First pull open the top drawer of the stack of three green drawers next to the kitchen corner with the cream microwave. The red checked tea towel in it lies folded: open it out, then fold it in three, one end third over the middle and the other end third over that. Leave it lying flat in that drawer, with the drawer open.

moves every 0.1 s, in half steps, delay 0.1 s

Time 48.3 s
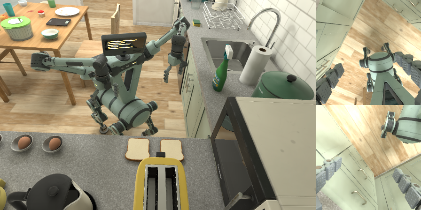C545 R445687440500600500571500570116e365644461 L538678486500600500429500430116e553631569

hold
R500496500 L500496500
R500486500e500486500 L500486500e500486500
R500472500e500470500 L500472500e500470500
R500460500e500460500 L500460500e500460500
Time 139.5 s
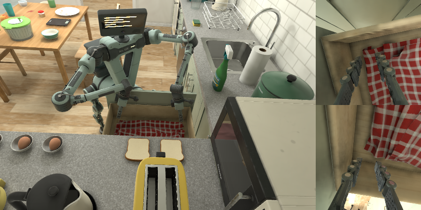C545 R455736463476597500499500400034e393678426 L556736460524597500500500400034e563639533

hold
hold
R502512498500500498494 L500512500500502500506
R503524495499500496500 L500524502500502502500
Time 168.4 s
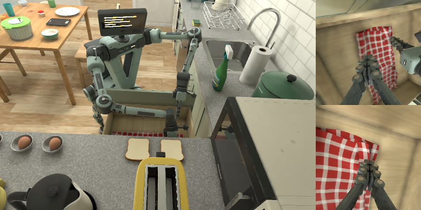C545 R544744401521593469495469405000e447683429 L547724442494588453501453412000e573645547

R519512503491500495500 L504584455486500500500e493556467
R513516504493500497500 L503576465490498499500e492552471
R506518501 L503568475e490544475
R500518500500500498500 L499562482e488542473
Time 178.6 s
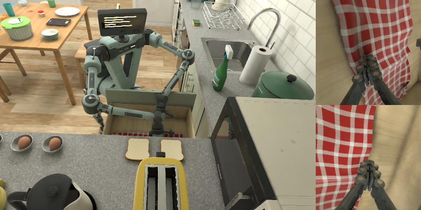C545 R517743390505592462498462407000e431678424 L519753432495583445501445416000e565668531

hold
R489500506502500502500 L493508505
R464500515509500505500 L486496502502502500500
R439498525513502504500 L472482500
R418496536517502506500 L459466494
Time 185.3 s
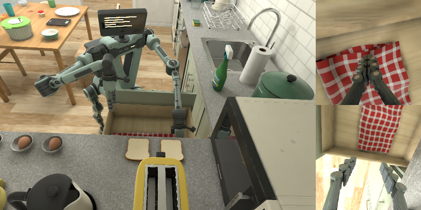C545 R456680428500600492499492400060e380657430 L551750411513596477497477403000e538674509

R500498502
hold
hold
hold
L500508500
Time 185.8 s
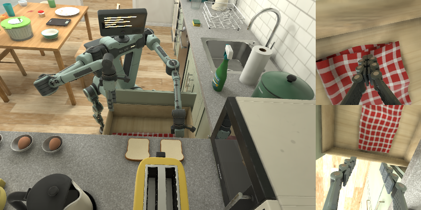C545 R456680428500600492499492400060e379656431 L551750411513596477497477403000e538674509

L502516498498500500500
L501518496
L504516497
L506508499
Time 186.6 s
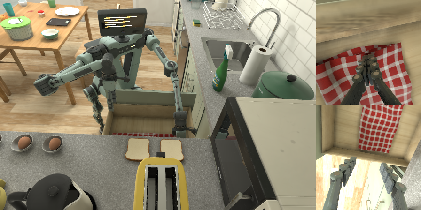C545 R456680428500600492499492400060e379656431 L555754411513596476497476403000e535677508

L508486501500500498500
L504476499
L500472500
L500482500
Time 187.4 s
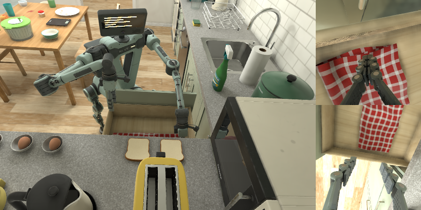C545 R456680428500600492499492400060e379656431 L556748411514596476497476403000e538674509

L497484507500500502500e520480511
L494466515501500504522
L490440528501500506500
L483418535499502508533
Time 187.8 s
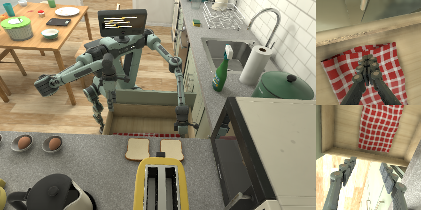C545 R456680428500600492499492400060e379657430 L555743413512596476498476403000e542671511

L482406541501502508500
L482406543503502508527
L485408547501500508500e542444540
L486410555503500510510e541446549
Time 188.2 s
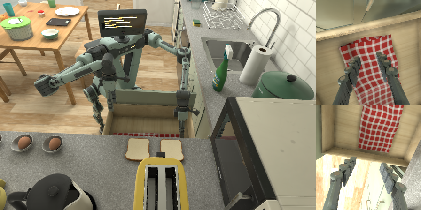C545 R456680428500600492499492400060e379657430 L551723422507597476498476403041e555659520

L487412561503502510500e537448547
L489416562503502510512
L491418562503500510500
L489416564505500507505
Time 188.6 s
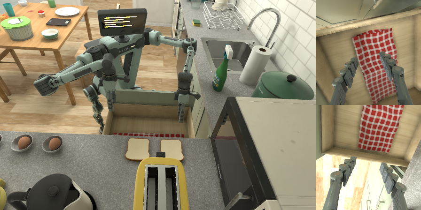C545 R456680428500600492499492400060e379656431 L548704435501597477499477403058e564648531

L488418568505502507500
L490424570505502509500
L493432578507500507500e520466556
L492438584507500507500e519466560
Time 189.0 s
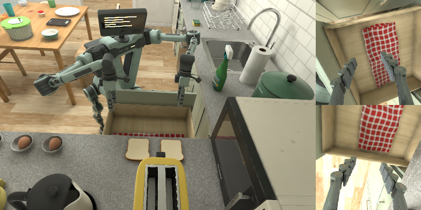C545 R456680428500600492499492400060e379656431 L546687450496598479499479402060e570641543

L490442586507502507500
L494448584507502507500
L495460565507500505500
L496472545
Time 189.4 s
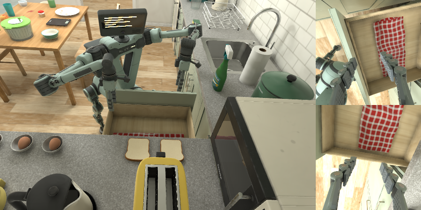C545 R456680428500600492499492400060e379656431 L544674470492598483500483401060e575634559

L497488521504500501500
hold
L500500500
hold
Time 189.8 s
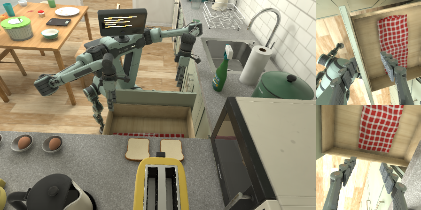C545 R456680428500600492499492400060e379656431 L544673473491598485500484401060e575634561

hold
hold
hold
hold
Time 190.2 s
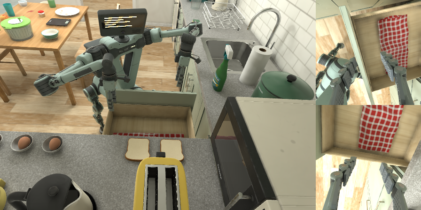C545 R456680428500600492499492400060e379656431 L544672473491598485500485401060e575634560

hold
hold
hold
hold
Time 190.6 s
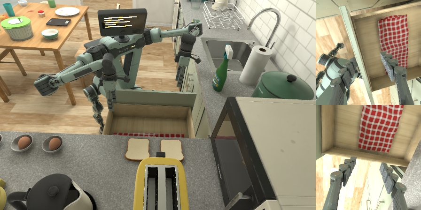C545 R456680428500600492499492400060e379656431 L544672473491598485500485401060e575634560

done
